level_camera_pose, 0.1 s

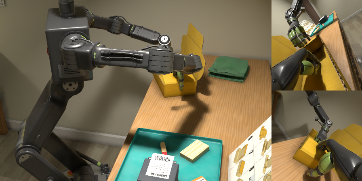R 190 804 1461, -4 96 26, -18 -27 95, 86, tips 15 -3 124, 21 97 125, 4 99 125, -12 97 122, -28 98 106. L 165 877 1587, 7 96 -27, -22 28 93, 0, tips 15 -51 121, 23 -54 126, 4 -50 124, -13 -51 122, -27 -53 110. Base. Camera 1732, -1 50 86, 100 2 0
R547701615496596526482473595086t500500500i500500500m500500500r500500500l500500500 L541719647507596473478528593000t500500500i500500500m500500500r500500500l500500500 B500500500

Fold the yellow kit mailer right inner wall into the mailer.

R547702615497598520482480596085i500501500m500497500 L541721647507596473478528594000t503479488i496518491m500507497
